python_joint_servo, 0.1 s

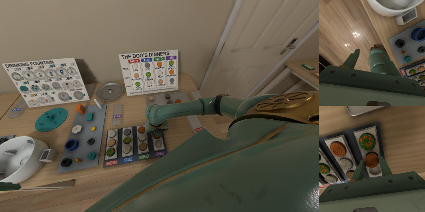R joints 34 39 -68 119 80 -113 129, 300 -155 57, -1 1 -100, -39 -92 0, 39. L joints 103 81 -125 112 -121 79 -146, 349 432 160, 0 0 -100, 40 -91 0, 69. Torso joints 459. Base. Camera 94 -40 637, 50 -32 -80, -54 -84 0
right.servo_j([0.587, 0.689, -1.188, 2.070, 1.402, -1.967, 2.247])
right.gripper.move(0.039)
left.servo_j([1.800, 1.420, -2.179, 1.956, -2.104, 1.373, -2.557])
left.gripper.move(0.069)
torso.move(0.459)
base.move(0.000, 0.000, 0.000)

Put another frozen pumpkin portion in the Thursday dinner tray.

right.servo_j([0.565, 0.682, -1.189, 2.040, 1.358, -1.929, 2.211])
right.gripper.move(0.035)
